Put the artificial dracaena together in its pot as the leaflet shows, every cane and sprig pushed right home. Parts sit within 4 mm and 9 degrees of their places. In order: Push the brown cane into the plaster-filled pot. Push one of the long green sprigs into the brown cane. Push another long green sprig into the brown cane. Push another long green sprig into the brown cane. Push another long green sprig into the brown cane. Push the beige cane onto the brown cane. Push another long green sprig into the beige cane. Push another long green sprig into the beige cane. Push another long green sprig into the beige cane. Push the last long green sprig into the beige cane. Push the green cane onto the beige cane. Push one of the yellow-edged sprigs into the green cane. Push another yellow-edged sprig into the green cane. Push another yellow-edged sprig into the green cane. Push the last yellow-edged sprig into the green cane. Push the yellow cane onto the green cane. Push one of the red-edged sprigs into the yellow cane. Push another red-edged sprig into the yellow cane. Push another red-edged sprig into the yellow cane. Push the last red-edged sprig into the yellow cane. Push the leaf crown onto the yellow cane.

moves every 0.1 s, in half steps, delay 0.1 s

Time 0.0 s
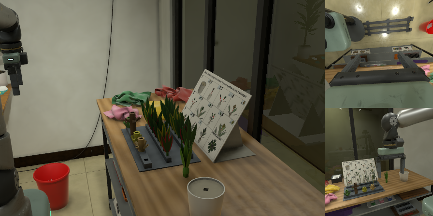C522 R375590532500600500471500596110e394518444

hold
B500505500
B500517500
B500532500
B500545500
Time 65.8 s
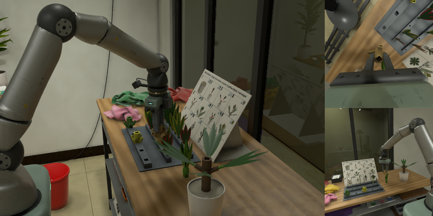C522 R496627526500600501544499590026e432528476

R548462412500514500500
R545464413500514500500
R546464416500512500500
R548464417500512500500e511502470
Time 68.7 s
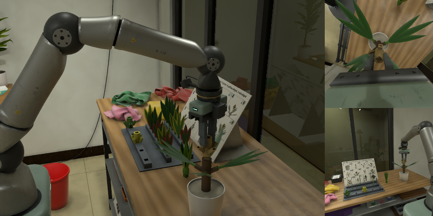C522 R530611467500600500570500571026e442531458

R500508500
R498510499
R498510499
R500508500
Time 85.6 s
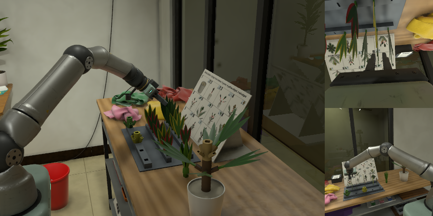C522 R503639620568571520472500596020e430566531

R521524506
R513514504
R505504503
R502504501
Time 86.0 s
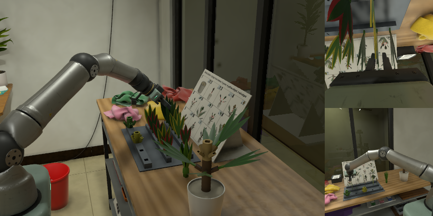C522 R508644622568571520472500596020e433572533

R500500500
hold
R500498500500500500480
R500500500
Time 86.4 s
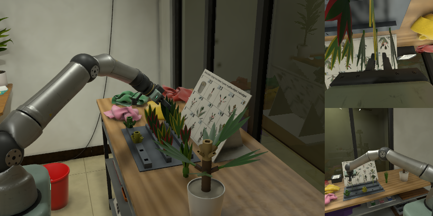C522 R508645622568571520472500596020e433572533

hold
hold
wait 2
R500490500
R500478500
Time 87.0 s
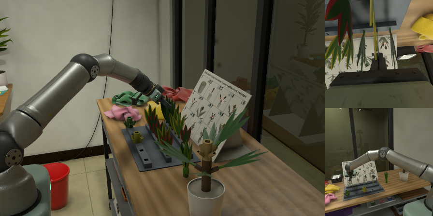C522 R508645622568571520472500596001e433572533

R500460500502500501500
R497448501503500504500
R488432496503500504500
R477422488502498505500e496446467
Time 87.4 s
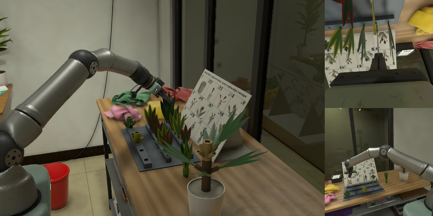C522 R508635622567571521472499596001e433569531

R462420472501496503500e489426454
R454428453498494499500
R455438433495494497500
R463446417491494496500
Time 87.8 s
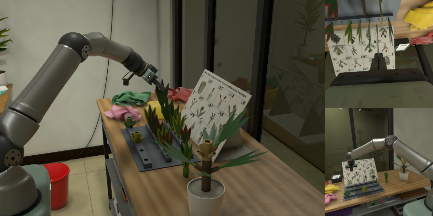C522 R499618614566572523468499595001e430553521

R475452407490494493500
R482456402488494492500
R491462397487496491500
R498464396487496491500
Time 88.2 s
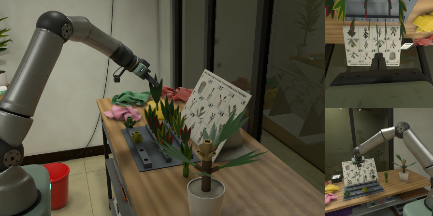C522 R494608593569569521464508593001e421535506

R502466396487496491500
R508468394487496491500
R511470396486498493500
R513470397484498492500
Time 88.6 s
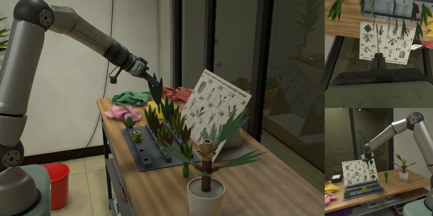C522 R495600570573566517461520590001e413524490

R518472395485498490500
R521474394485498490500
R523476395484496492500
R525478396482496491500
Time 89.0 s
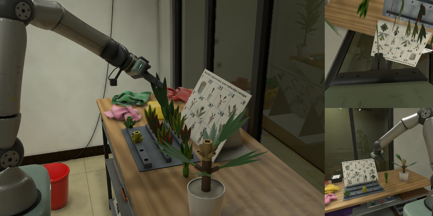C522 R499594547578562511461533586001e405519477

R526480397482498491500
R531482397482498491500
R534486396479498492500
R534490396479498492500
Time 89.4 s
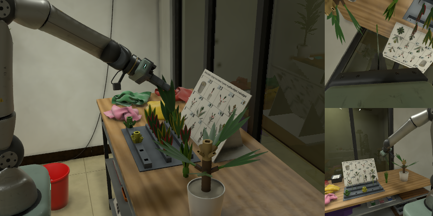C522 R505590524581558505462547580001e399516466

R536496400478498491500
R537500402475498492500
R534510418477498493500
R528518436479498494500
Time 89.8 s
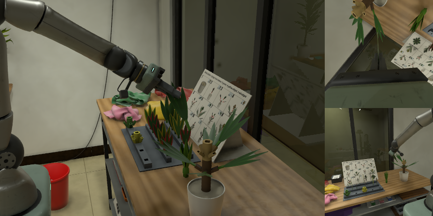C522 R513589502585553497464563569001e396516461

R521520457484498496500
R513518473489498499500
R508514484
R504510491
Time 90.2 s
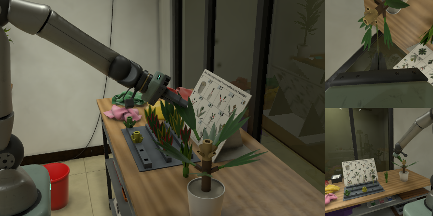C522 R517593493586550493464570561001e398516462

hold
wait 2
R501500498
R502502496
R501506494
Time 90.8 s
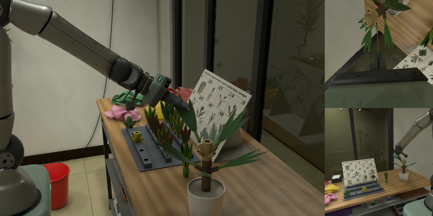C522 R518594492586550493464570561001e399516462

R501508494501500498500
R504508493
R504508493
R504506493
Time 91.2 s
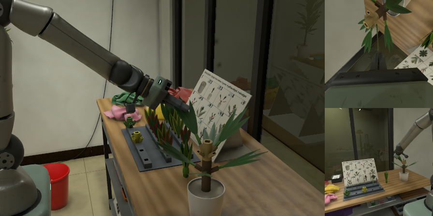C522 R518596491586550493464570561001e400516463

R503506495
R504508496
R504508493
R504508493
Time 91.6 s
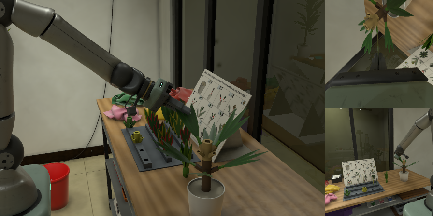C522 R519597490586550493465570562001e401516463

R504506493
R504506497
R501504498
hold
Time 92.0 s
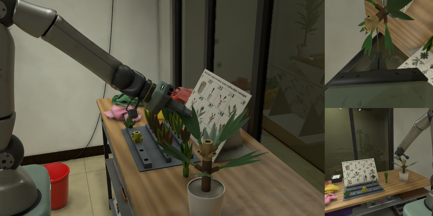C522 R520598489587549493465571561001e402516463

hold
R500500500499500502525
R499500502
hold
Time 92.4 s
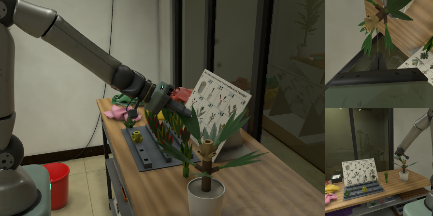C522 R520598488587550493465571561003e402516463

hold
hold
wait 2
R491494500
R479488501
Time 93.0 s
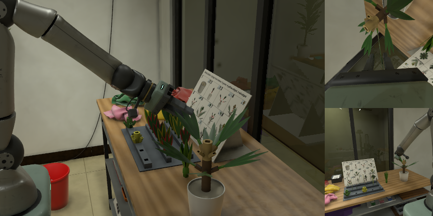C522 R520598489586550493464571561026e402516463

R462478504
R448470506
R445470508502500501500
R451476514504502502500
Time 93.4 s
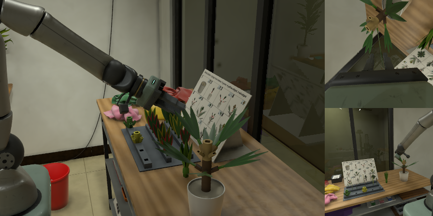C522 R512594489586550493464571561026e394515459

R462490532506504505500
R470504556512506508500
R481520580515508510500
R489532595516508512493
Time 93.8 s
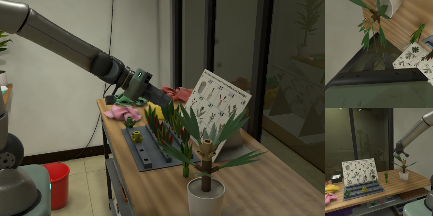C522 R503591497584553494464566566026e388515456

R495538600516508512500
R499538602516508512500
R503540602516508512500
R505542603516508512500
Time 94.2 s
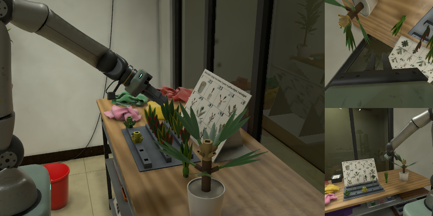C522 R501599518579562495463554576019e399516467

R505540603515508514500
R504540600515508514500
R506540601516506512500
R505540603516506512500
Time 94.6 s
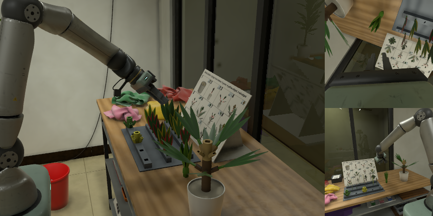C522 R502608541571570498463540584019e412521481

R505538603516508512500
R505538603515508514500
R504538605517508515500
R504536605518506513500
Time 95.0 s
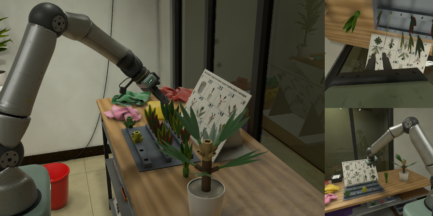C522 R503617564564577502465526590019e423530495

R502534604516506512500
R499532605515506514500
R500534603513506513500
R500532598514506512500
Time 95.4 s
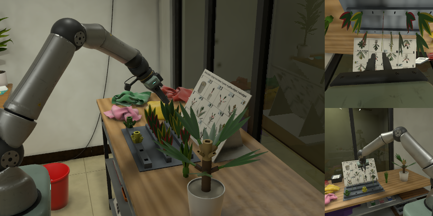C522 R503624587555583508469511594019e432542508

R500530585511504510500
R503528566508502506500
R506524543505500503500
R504516524504500502500
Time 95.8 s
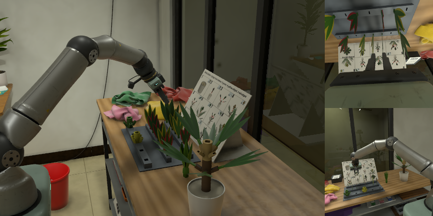C522 R503631606549586513472502596019e437557520

R502508510
hold
hold
hold
